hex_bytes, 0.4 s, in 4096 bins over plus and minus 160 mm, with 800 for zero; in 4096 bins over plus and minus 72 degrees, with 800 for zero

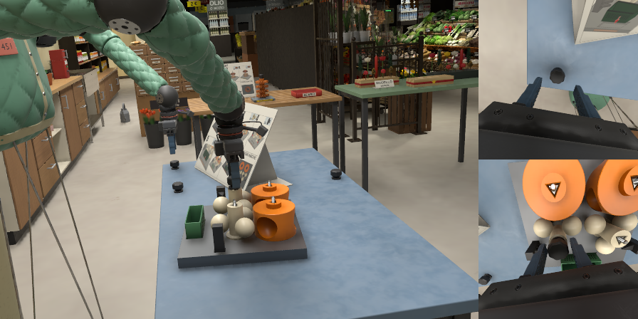R -44 401 1207, 0 100 0, 17 0 -99, 45. L -299 451 1816, 0 100 -1, 8 0 -100, 62. Base. Camera 1354, -2 27 96, 100 8 0

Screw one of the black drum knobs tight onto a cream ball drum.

7F78017FA7FF7FE7FCFFF8008008008008008006F3800800800
